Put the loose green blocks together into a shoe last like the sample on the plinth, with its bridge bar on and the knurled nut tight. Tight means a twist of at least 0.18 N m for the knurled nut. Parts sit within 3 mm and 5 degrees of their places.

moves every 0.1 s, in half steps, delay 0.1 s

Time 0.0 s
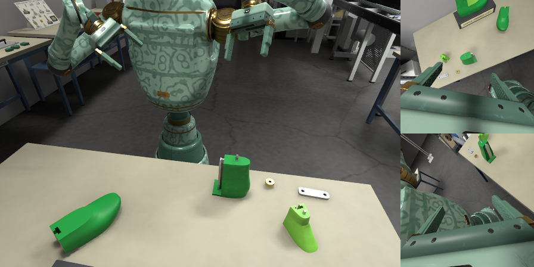C535 R441567459576562483448543426110e357586494 L531554415482581444432531566110e602536474

hold
B501503504
B505510516
B510520531
B514530546
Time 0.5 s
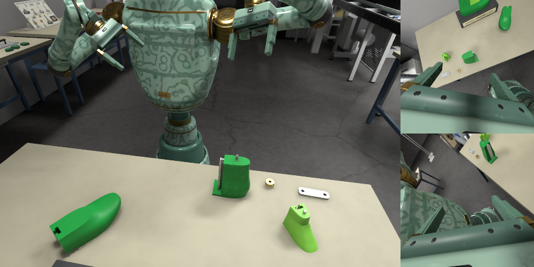C535 R446567455577562486452543424110e362586486 L538553415485581443429532563110e607535476

B516538558
B518544567
B520548572
B521549574
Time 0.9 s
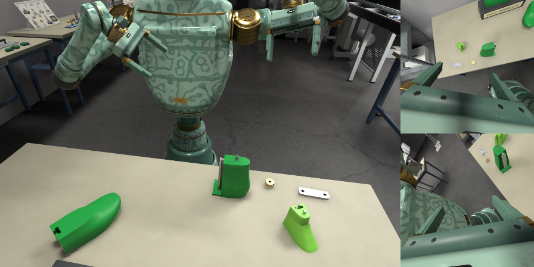C535 R475567438578562501467543416110e385586453 L572554415496581441418531549110e628536489

B520548572
B518543565
B515536555
B512528542
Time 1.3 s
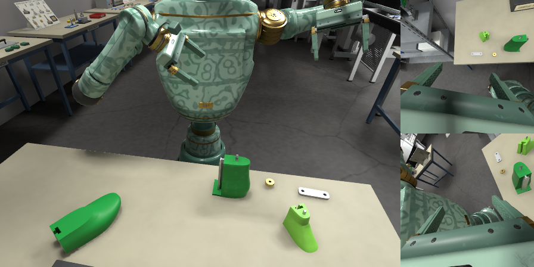C535 R507567427576563516483543411110e415586425 L607554422507581441411531533110e647536506

B508518527
hold
hold
hold
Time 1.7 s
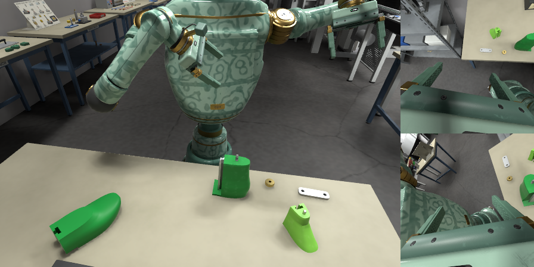C535 R515567425575563520487543411110e424586419 L615554425509581442409531528110e651536511

hold
hold
L502500501 E497501
E479508
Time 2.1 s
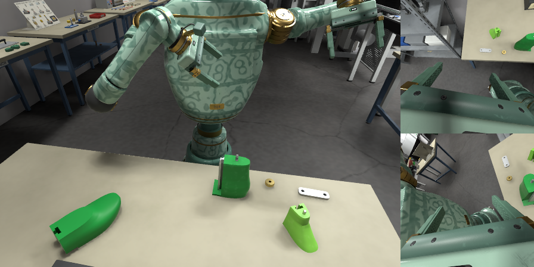C535 R514567425576563519487543411110e424586419 L615554426510581442409531528110e651536511

L497498501 E449520
R499498502 E417532
E397539
E396539
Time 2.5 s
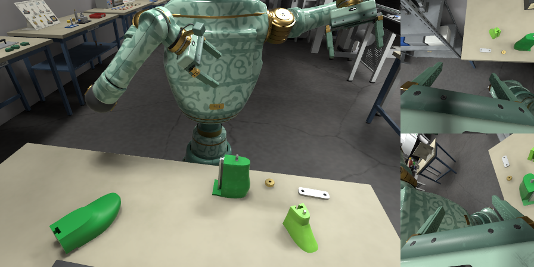C535 R514567425576562519487543411110e424586419 L614554426510581442409531528110e651536510

E417531
hold
R500500500
hold
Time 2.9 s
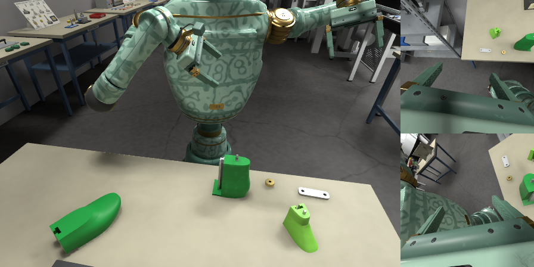C535 R514567425576562519487543411110e424586419 L614554426510581442409531528110e651536510

hold
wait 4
L500498498498500500500
L499496492496498502500
L499494486492496507500
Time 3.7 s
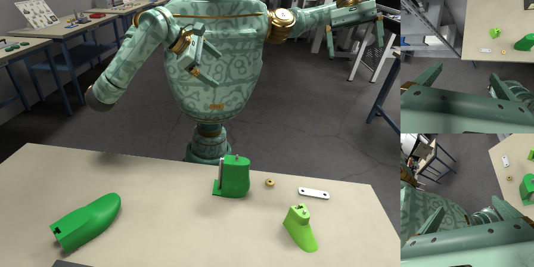C535 R514567425576562519487543411110e424586419 L614554425510580441409531528110e651536510

L496492478489494509500
L498488470485492509500
L495484464481492511500
L495480456477492516500
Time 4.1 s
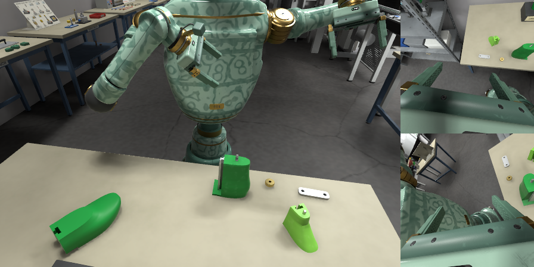C535 R514567425576562519487543411110e424586419 L614552421508576436407528522110e651537509

L493476452473492518500e502502496
L492470446469492520500
L490464445465492521500
L488458441462494523500
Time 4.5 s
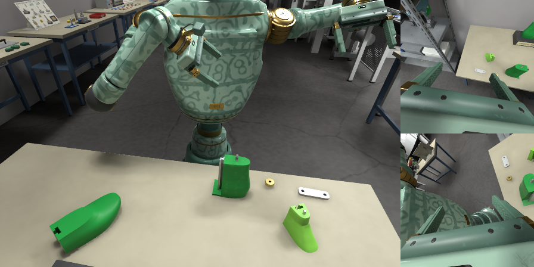C535 R514567425576562519487543411110e423586419 L612547409502562422402517511110e652539505

L484452441460498525500
L480446441458504525500
L474442446456508525500
L466438452454512525500
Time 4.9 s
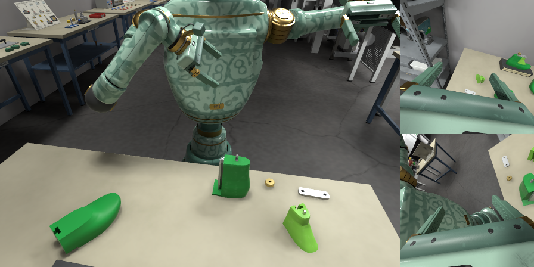C535 R514567425576562519487543411110e423586419 L610538398495541409400504507110e653541503

L457436459454518525500
L450438470456524523500
L440444480457532519500
L429452493461540515500
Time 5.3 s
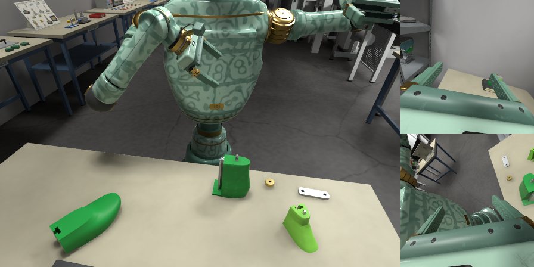C535 R514567425576562519487543411110e423586419 L600524389477505403403489523110e654544497

L420464506465546513500
L413478518471550508500
L404496533476556502500
L401516545482560495500
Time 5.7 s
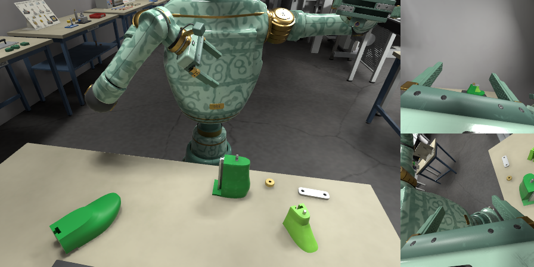C535 R514567425576562519487543411110e423586419 L583518391447481417417491555110e654548491

L404536555489562489500
L406554563499564482500e496512466
L415574566508562475500e498516466
L427592566516558469500e498516466
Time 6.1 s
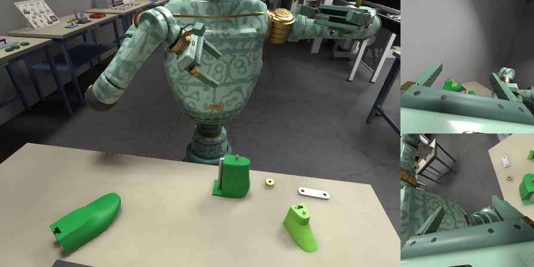C535 R514567425576562519487543411110e424586419 L564526402416483449448501586110e654551485

L441598565521554464500e493512460
L456604557527546458500e493510460
L471608546531534452500e491506459
L486608533532524446500e493504460
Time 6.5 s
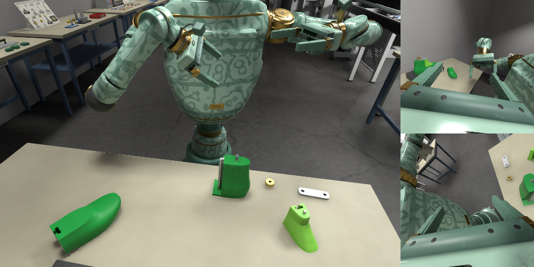C535 R514567425576562519487543411110e424586419 L553544413403508478478496597110e653553479

L501606520532512444500e489500459
L515600507532502440500e489498459
L526592494528492440500e489496461
L535584483524484440500e487494459
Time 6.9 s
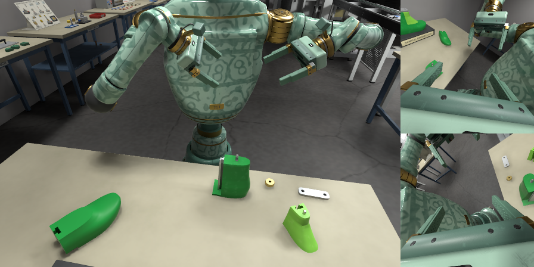C535 R514567425576562519487543411110e424586419 L552566417412548495484481597110e651553471

L542574475520476442500e487494461
L548562468516468447500e488492467
L552550464510464449500e488490469
L551538462507462453500e486492467
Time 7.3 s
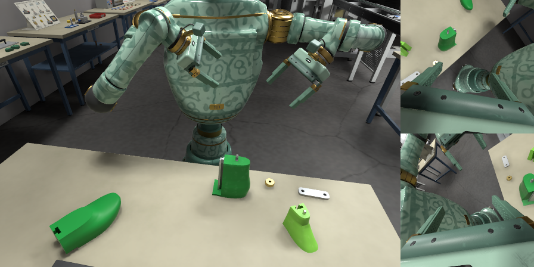C535 R514567425576562519487543411110e424586419 L561582412439579493460476588110e648552463

L551528462503460458500
L549518460497460464500
L545510463494460468500
L542504467494462472500e488490479
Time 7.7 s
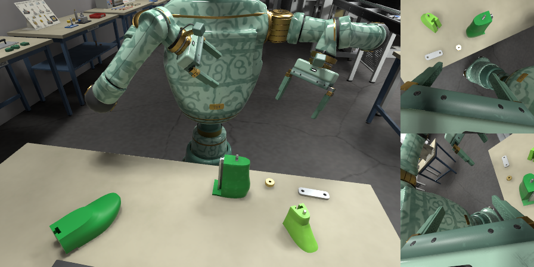C535 R514567425576562519487543411110e424586419 L573589403471594481428492569110e645549456

L536498469492464477500e488498479
L530496472491468481500
L526494476491472485500
L521492480491476487500
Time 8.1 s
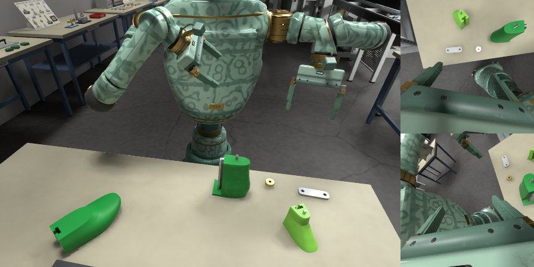C535 R514567425576562519487543411110e424586419 L580589397492595471413508549110e643548453

L517494485493482490500
L511494489495486492500
L508496493496492496500
L504498498498496498500
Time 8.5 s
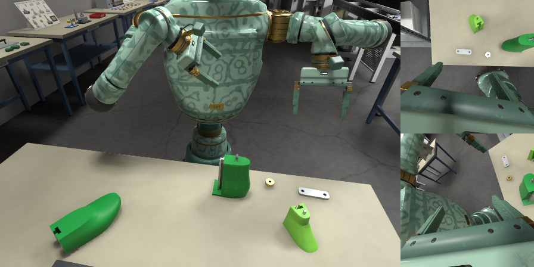C535 R514567425576562519487543411110e424586419 L583588394502594467408515537110e642547451

hold
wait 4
L500498502
hold
L500498502
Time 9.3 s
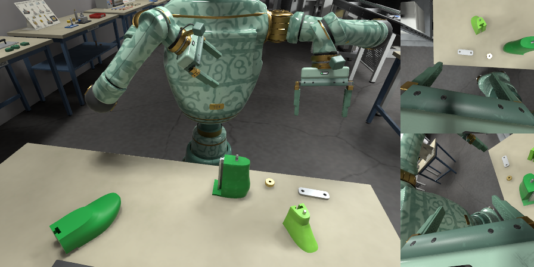C535 R514567425576562519487543411110e424586419 L584588394503594466408516536110e642547451

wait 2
R489506493496498502500 L498500502
R479516484490496507500 L498500502498502500500
R466526472485492511500
R455534463481490515500 L498498502
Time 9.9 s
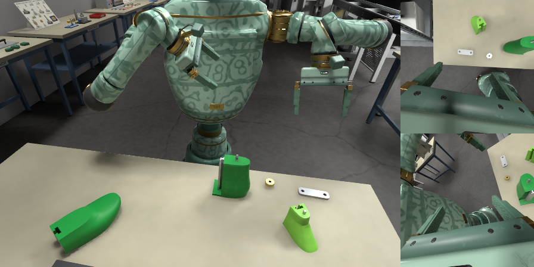C535 R512569423574565519488540409110e421585420 L584588394502594466408516536110e642547451

R438544448473484520500
R423554437468480526500
R413562430466478531500
R409564428466476531500
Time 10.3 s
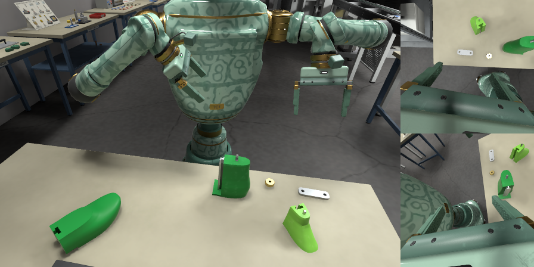C535 R497579411561579512495519402110e406576425 L583587394502594465408516536110e642547451

R408564426468474532500
R408562425468472534500
R408562424470472534500e477470514
R406562425473470536500e483478511
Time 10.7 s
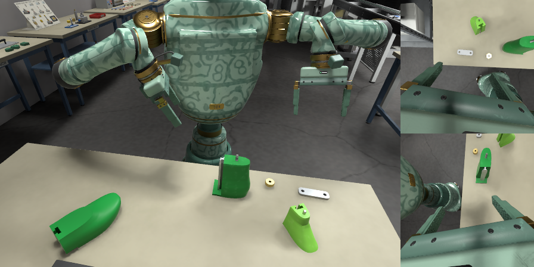C535 R478592396540592503513497401110e398568430 L583588394502594465408516536110e642547451

R406560427475470538500
R408560425477470538500
R408558425477470538500
R408558425479468538500
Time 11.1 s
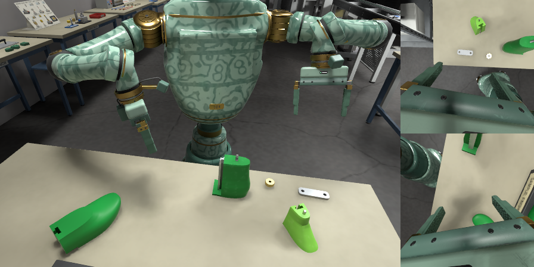C535 R459605380517598493536487408110e396564431 L583587394502594465408516536110e642547451

R408558425481468540500
R412556426485470539500
R419550430487472539500
R429544437489474535500
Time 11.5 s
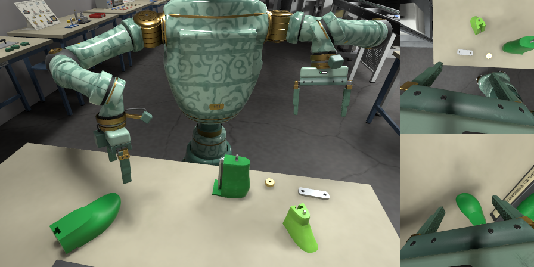C535 R439618365493598483558490419110e398564429 L583588394502594465408516536110e642547451

R444534452492480527500
R459526465493486521500
R472518474495488514500
R480514479497492512500
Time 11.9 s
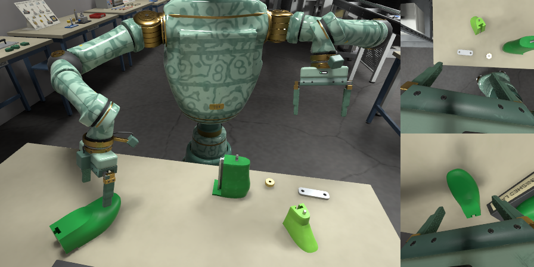C535 R428624355478595476570498428110e400565427 L583587394502594465408516536110e642547451

R489506489496496506500
hold
hold
R502500502500500500500
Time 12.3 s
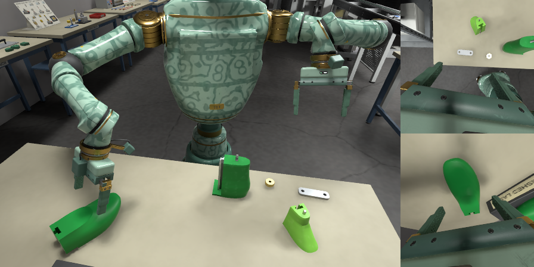C535 R426626353475593474572500431110e400565427 L583588394502594465408516536110e642547451

hold
R500500500
hold
hold
hold
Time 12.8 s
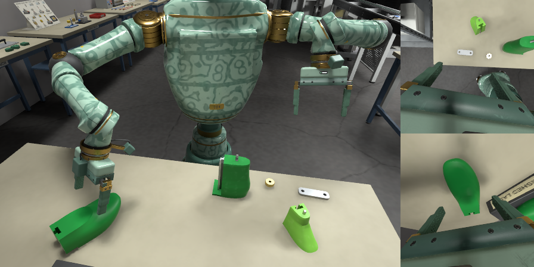C535 R426626353475593474572500431110e400565427 L583588394502594465408516536110e642547451

hold
R502498502
hold
R502498500
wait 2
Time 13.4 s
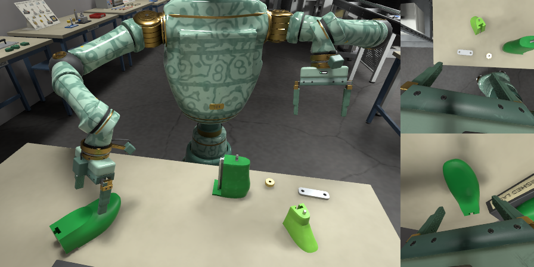C535 R426626353475593474572500431110e400565427 L583588394502594465408516536110e642547451

hold
R496508498
R492520495
R487540489
R483554483
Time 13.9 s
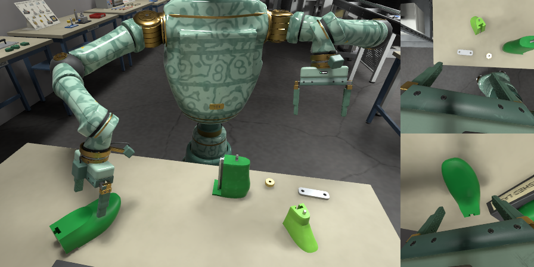C535 R425630352475593474572500431110e401567426 L583587394502594465408516536110e642547451

R481562481
R481562481
R485552487
R491538491500498500500
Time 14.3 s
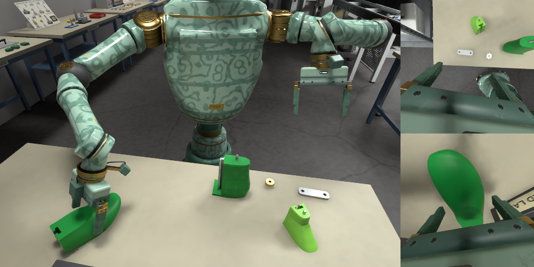C535 R421643348475593475572500430110e405573425 L583588394502594465408516536110e642547451

R493524492
R496518496
R496510498
hold
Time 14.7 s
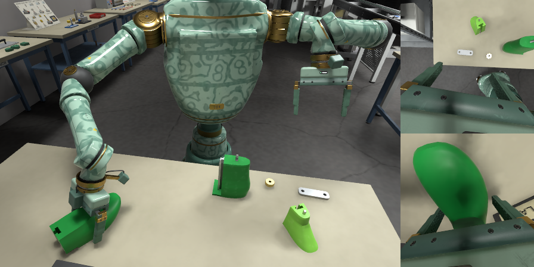C535 R420647347475593474572501431110e407575424 L583588394502594465408516536110e642547451

hold
R500498500500500500460
R500498500500500500460
R500500500500500500460
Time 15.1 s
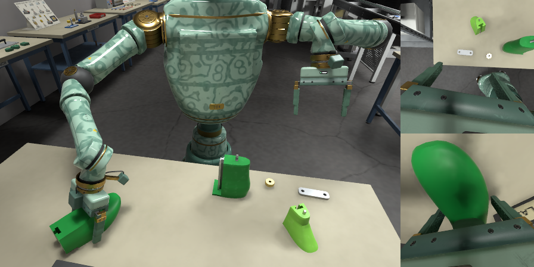C535 R420647347475593474572500431085e407575424 L583588394502594465408516536110e642547451

R500500500500500500490
R500500500500500500490
R500500500500500500490
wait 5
R500486500e498502502 L498504496502508496500
R500472502500504502500 L495508490502516494497
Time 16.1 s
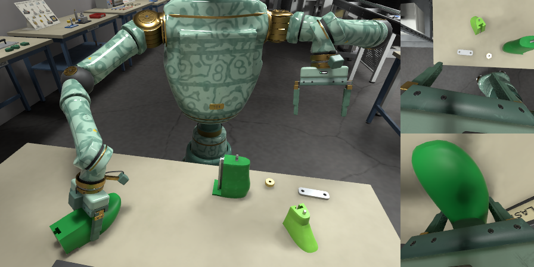C535 R420647347475593475572500431085e407575424 L583588394502594465408516537110e642547451

R504448504500514500500 L493514482501526490500
R513428509500524500500e493456488 L490518479501536486497
R521424513498540500500e502444478 L488524473503548482500
R525436516500554500500e514446471 L485530465503558480497
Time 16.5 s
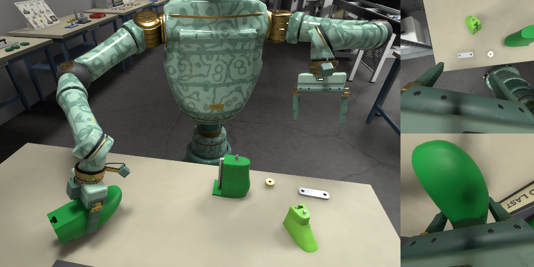C535 R421637348472593478563501423085e405571424 L581591390503594466420523556104e640547448

R528448520500560500500e524452466 L483534459504564476500
R530454520500562500500e526460470 L481536457504568476496
R530454520500562500500e528462472 L481534459504570476500
R532456522500562500500e530468474 L481536459504570476497
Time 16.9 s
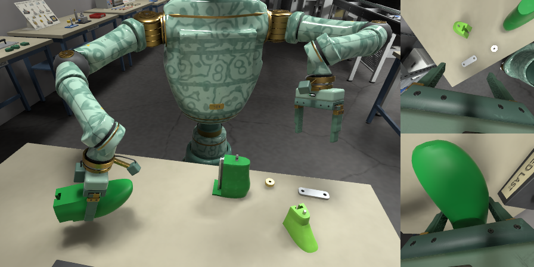C535 R427626352465593493520500402085e411560417 L577599380504595468465532588097e634547440

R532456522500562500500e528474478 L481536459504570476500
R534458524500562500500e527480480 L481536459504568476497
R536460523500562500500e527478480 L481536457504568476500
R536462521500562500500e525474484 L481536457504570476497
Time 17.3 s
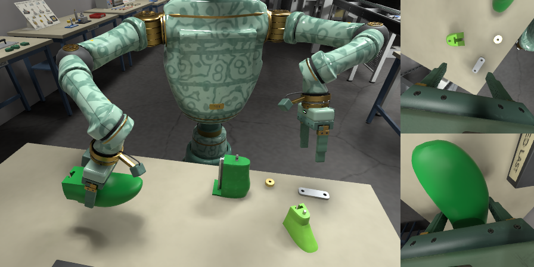C535 R434618357465593509475501403085e416555412 L573607370506595469517530594091e626547433

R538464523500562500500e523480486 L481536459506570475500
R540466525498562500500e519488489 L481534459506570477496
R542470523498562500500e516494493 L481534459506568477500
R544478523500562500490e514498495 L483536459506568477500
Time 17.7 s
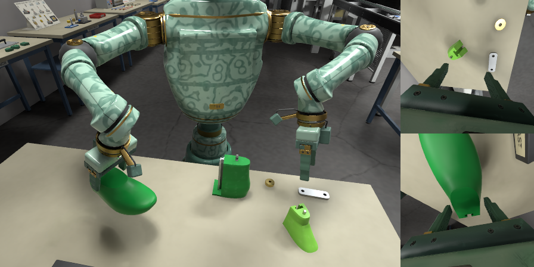C535 R442611361473594523435500424075e420552410 L569615361507595470565519574084e617547426

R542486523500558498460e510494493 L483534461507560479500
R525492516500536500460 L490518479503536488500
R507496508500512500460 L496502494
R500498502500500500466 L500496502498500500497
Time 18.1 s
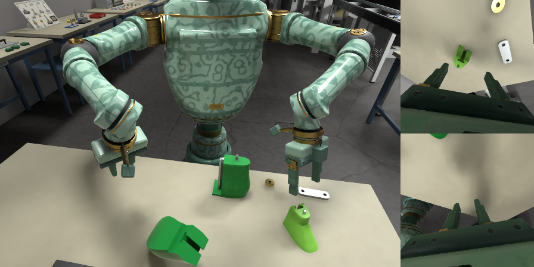C535 R448610364480594529417500444004e421552409 L567619356508595471585509552084e611549423

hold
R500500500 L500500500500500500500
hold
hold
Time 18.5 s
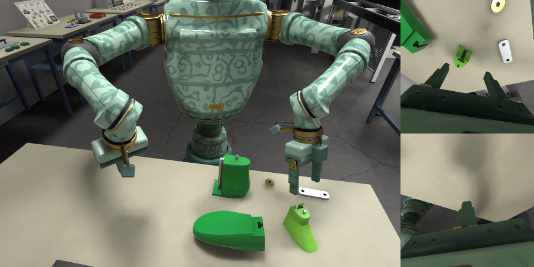C535 R448610364480594529417500444000e421552409 L567619356508595470585510553081e611549423

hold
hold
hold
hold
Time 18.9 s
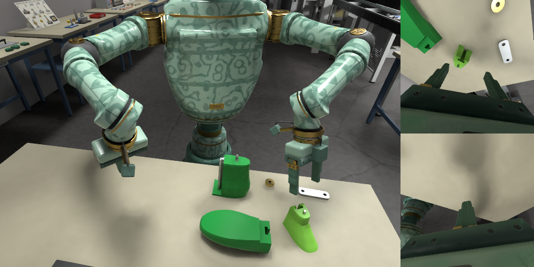C535 R448610364480594529417500444000e421552409 L567619356508595470584510553081e611549423

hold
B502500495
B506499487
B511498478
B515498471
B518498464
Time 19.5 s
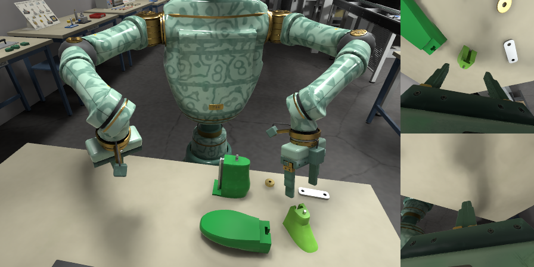C535 R443609364481594530416500446000e418552410 L562619352507595470586510550081e608549417

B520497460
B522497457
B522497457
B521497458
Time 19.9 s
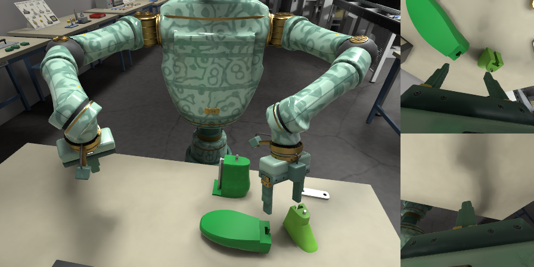C535 R428609365485594532410500456000e408552413 L545619339503595469591510540081e598549399

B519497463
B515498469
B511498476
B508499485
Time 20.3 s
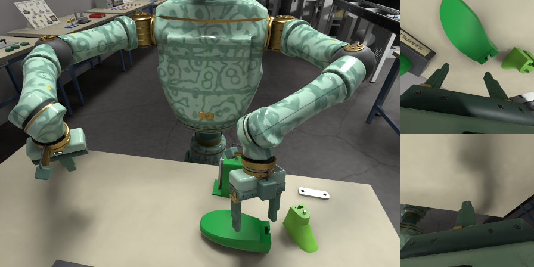C535 R412610367489594534406500467000e398552418 L525619328500595469595509529081e584549380

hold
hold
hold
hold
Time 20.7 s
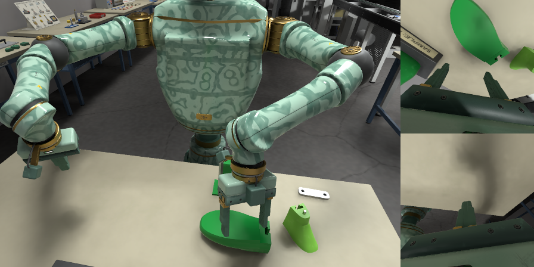C535 R410610368489594534405500469000e397552418 L522619326499595469596509527081e583549379

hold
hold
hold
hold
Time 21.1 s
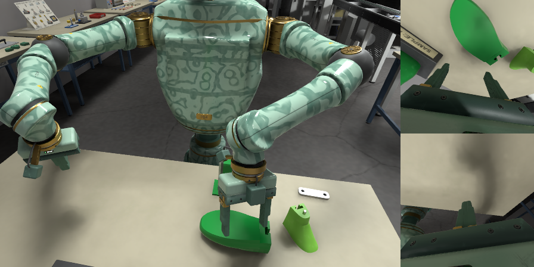C535 R410610368489594534405500469000e397552418 L522619327499595469596510527081e583549379

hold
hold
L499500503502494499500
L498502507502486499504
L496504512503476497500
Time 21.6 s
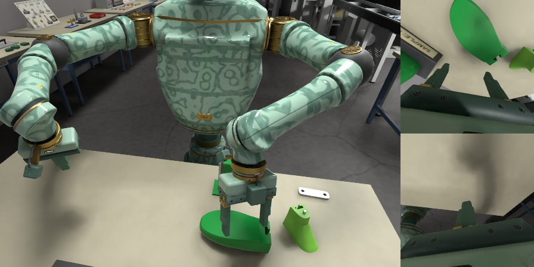C535 R410610368489594534405500469000e397552418 L522619327500595470595509530081e582549379

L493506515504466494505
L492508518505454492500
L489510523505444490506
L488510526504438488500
